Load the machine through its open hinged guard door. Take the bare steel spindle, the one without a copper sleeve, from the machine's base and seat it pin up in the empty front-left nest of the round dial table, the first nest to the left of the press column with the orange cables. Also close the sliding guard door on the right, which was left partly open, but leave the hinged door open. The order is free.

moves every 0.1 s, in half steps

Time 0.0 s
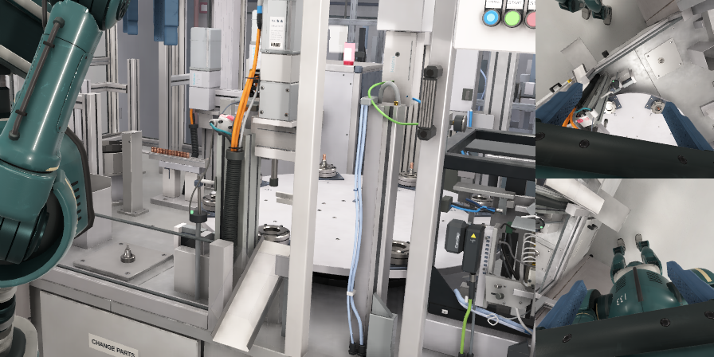C515 R457513509500600499530499404110e445493445 L422512601500600500471500596110e411493536

L500500500500500500460
L502508506500504500460
L508518516502510502460e522508504
L514536530504518506460e542518508
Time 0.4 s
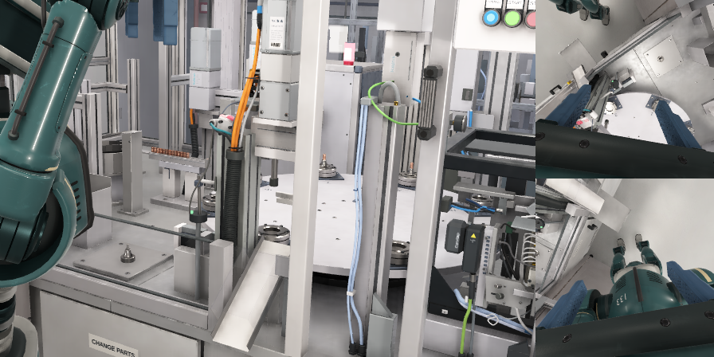C515 R457513509500600499530499404110e445493445 L422514603499600501476499597084e413494536

L522550542506526508460e554524513
L525562552508534508468e556528515
L525566556510536508500
L525568558510536510500
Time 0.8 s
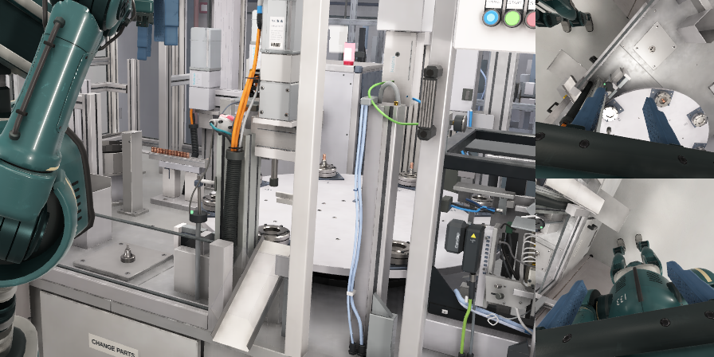C515 R457513509500600499530499404110e444493445 L428527614494600508500492600049e423499539

L527568558510538510500
L529570558508538508500e538526522
L529570560508536508500
L527568560510536510500
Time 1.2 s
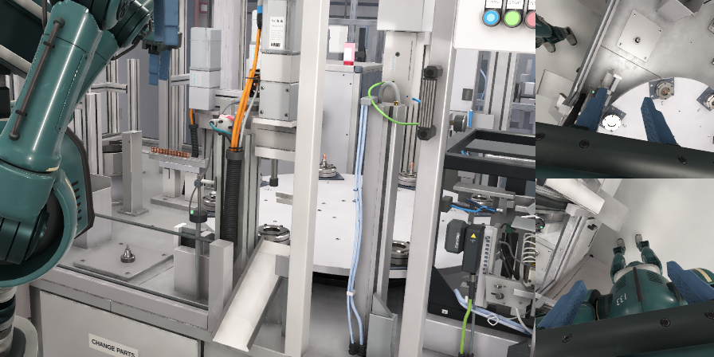C515 R457513509500600499530499404110e444493445 L433540625491598515524488596048e430504544

L527566558510536510500
L527568556510538508500
L529570558510538508500e516516528
L529568560510538508500e524524530
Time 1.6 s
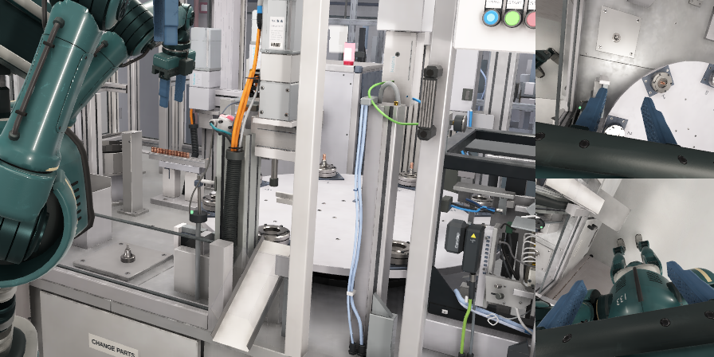C515 R457513509500600499530499404110e444493445 L439556639489596525553484583048e435507550

L529568560510538510500e530534532
L531568560510538510500
L531568558510536508500
L529566558510536508500
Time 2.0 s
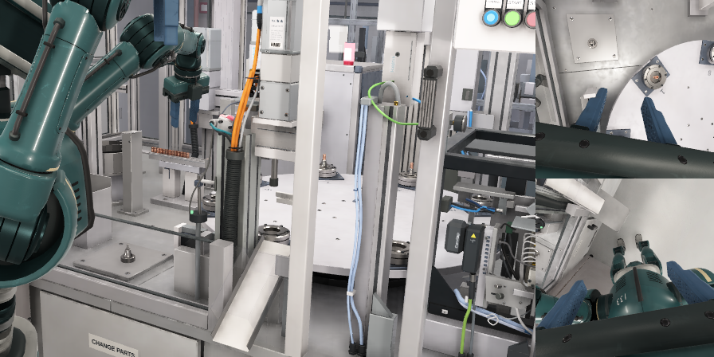C515 R457513509500600499530499404110e444493445 L446571651490593534574484565048e440514558

L529568558510538508500
L531568558508538508500
L531568558508536508500e503526548
L531568558510536508500e501528548
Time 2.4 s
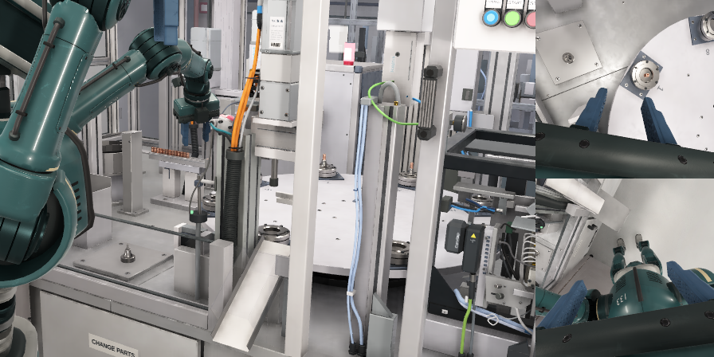C515 R457513509500600499530499404110e444493445 L452585664494591542590487542048e442520567

L531568556510538508500e501532548
L531568556510538510500e501536552
L531566558510538510500
L531568558510538508500
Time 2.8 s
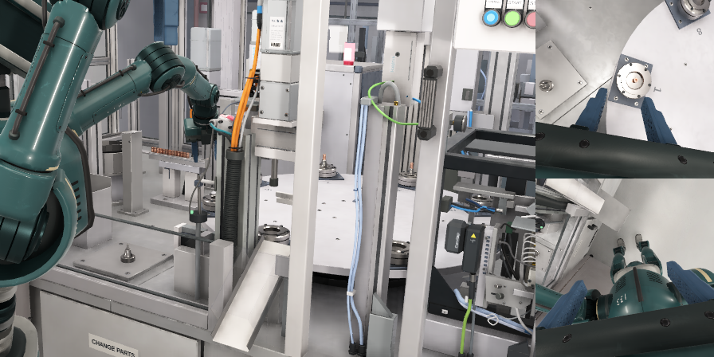C515 R457513509500600499530499404110e444493445 L459599676500588548599492515048e442528578

L531568556510538508500
L531564554510536508500
L529560552508534508500
L524550542506528506500
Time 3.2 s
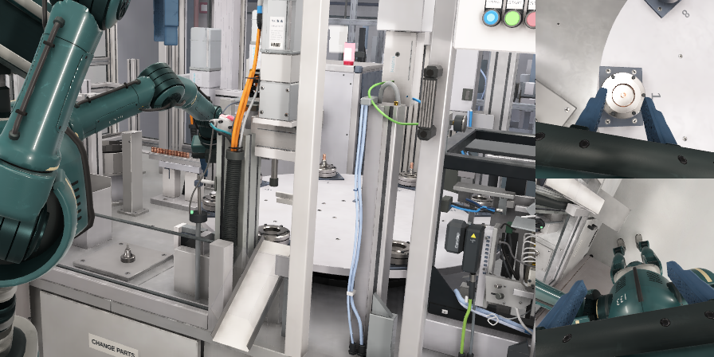C515 R457513509500600499530499404110e445493445 L465613687507585552599499489048e441539589

L518538530506522504500
L512520518504512500500
L506508506
hold
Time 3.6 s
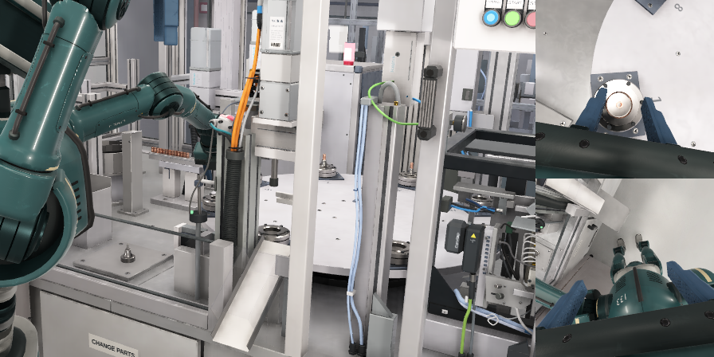C515 R457513509500600499530499404110e445493445 L467617690510584554598500482048e439545594

L502500500500500500500
hold
hold
L498502500500500500473
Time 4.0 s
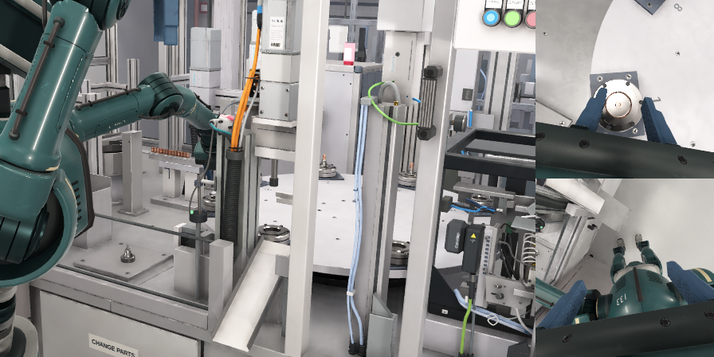C515 R457513509500600499530499404110e445493445 L467617690510584554598500482048e439545594

L498510500
L498522498
L496534498500502500500
L494538498
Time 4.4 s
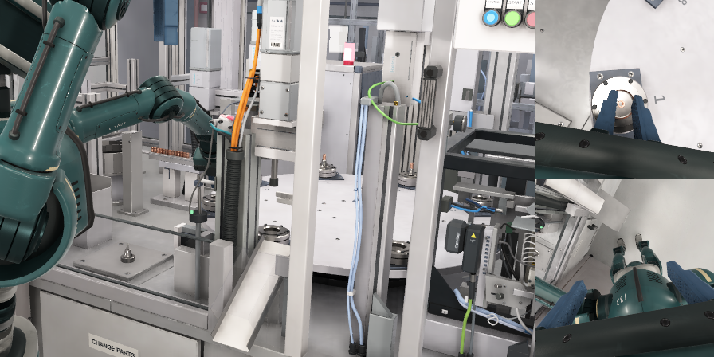C515 R457513509500600499530499404110e445493445 L466622690510584553598500481021e440547594

L496532500
L498526500
L500522500
L502518500
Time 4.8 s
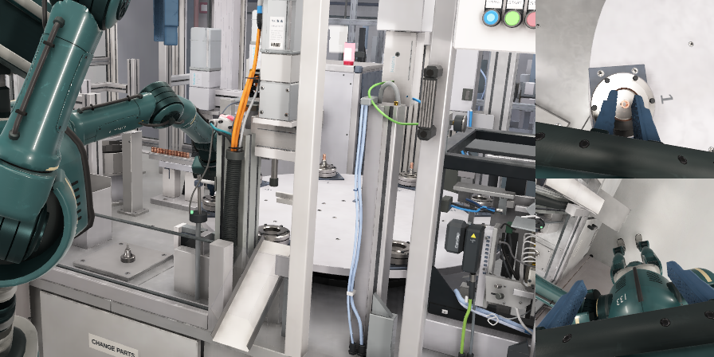C515 R457513509500600499530499404110e445493445 L466627690510584554598500481021e440550595

L502512500
hold
L498504500
L498504500498500500486
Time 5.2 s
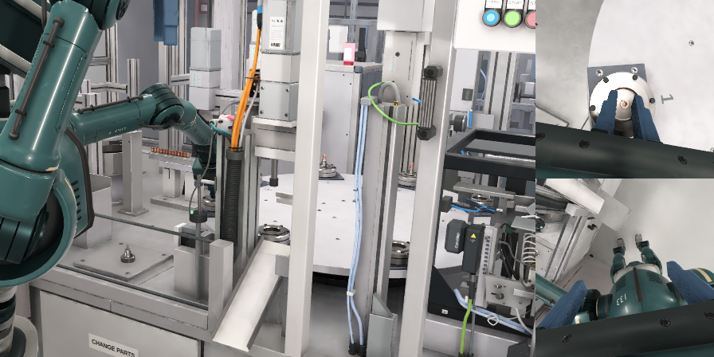C515 R457513509500600499530499404110e445493445 L466628690511584554598500481021e440551595

hold
hold
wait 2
L500498500500500500496
L500498500500500500504
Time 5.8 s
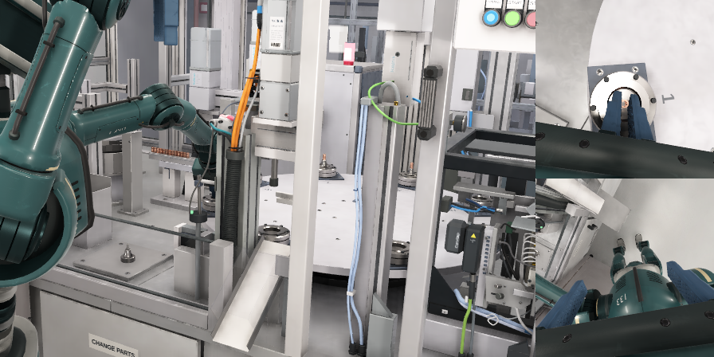C515 R457513509500600499530499404110e445493445 L466628690511584553598500481010e440551596

hold
L500500500
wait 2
L500486500
L500472504
L498472520
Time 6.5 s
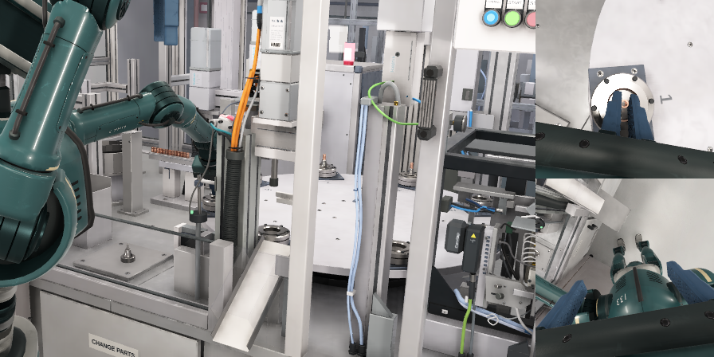C515 R457513509500600499530499404110e445493445 L466625690511584553598500481010e439550595

L498484536
L496498542
L498506532
L498512518
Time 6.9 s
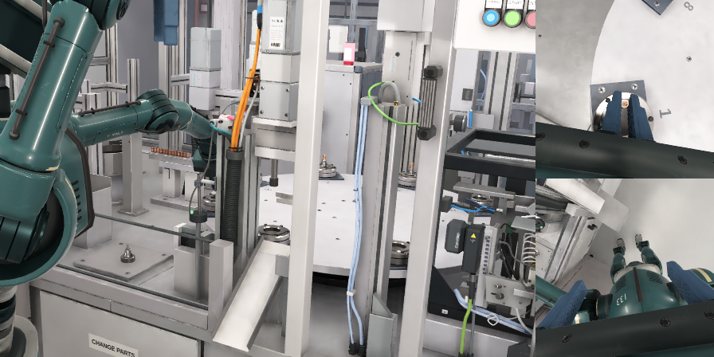C515 R457513510500600499530499404110e445493445 L465624698510584553598500481010e436556601

L500512506
hold
L500504500
hold
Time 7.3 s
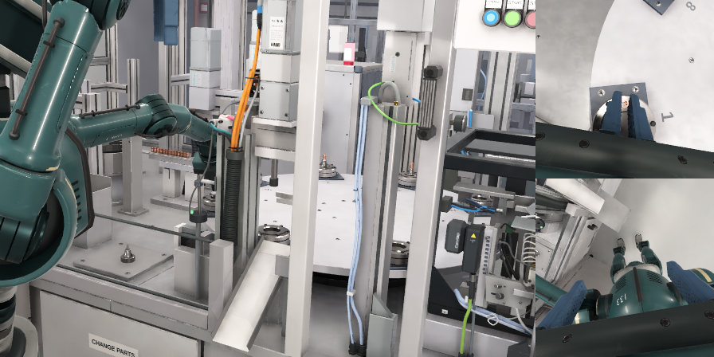C515 R457513509500600499530499404110e445493445 L465626698510584553598500481010e435558602

hold
L500500500500500500514
hold
hold
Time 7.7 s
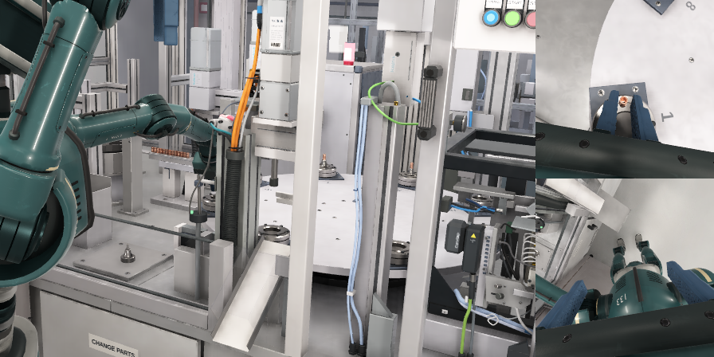C515 R457513509500600499530499404110e445493445 L465626698511584553598500481022e435558602

hold
L500498500
L500482500500496500500
L494466498500490500540
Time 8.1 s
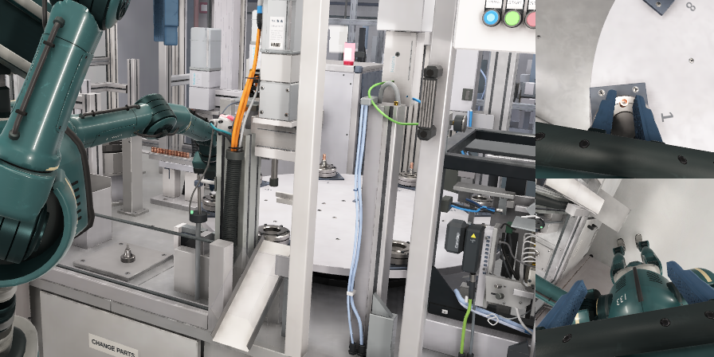C515 R457513509500600499530499404110e445493445 L465624698510584553598500482024e435557601

L472462484498482500540
L446468467498474500540
L420480453498470500535
L407492445498470500500
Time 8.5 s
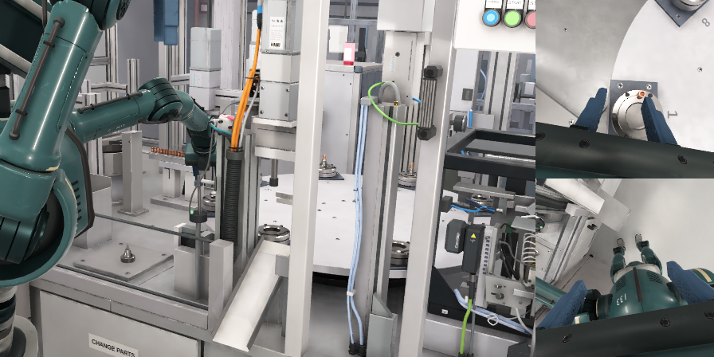C515 R457513509500600499530499404110e445493445 L455618692502585553600499498053e439546594

L401500443496470500500
L401504443496470500500
L401512443496468500500
L401522443496468502500
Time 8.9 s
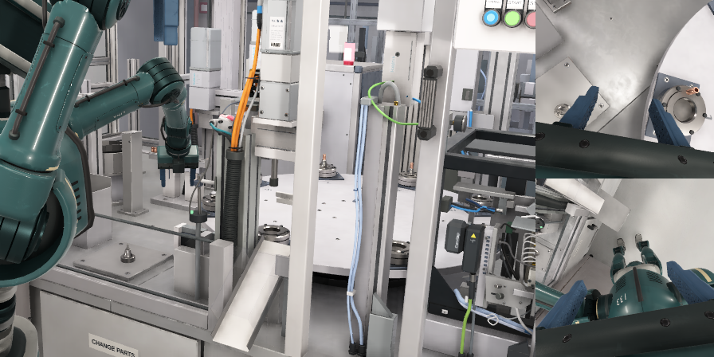C515 R457513509500600499530499404110e445493445 L435619680491586550598498520070e441536587

L407536447496466502500
L413552449496466500500
L420568453496466500500
L430578457496468500500
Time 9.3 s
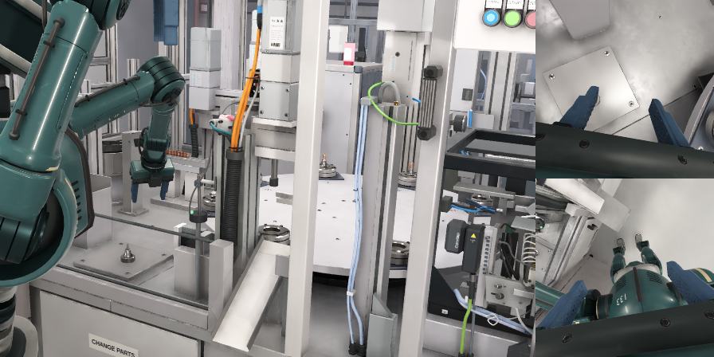C515 R457513509500600499530499404110e445493445 L418627671481587545592499540070e442537587

L442582465496470500500
L452580471498474500500
L466562480498480500500e498538520
L478542486498486500500e498528514
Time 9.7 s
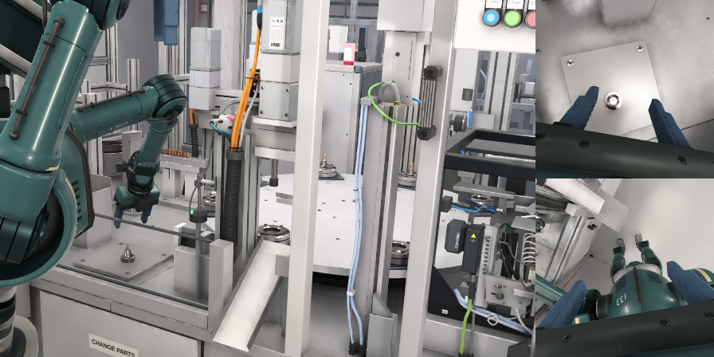C515 R457513509500600499530499404110e445493445 L407644664473588539582500558070e442546591

L488522492
hold
hold
hold
L500512500500500500460
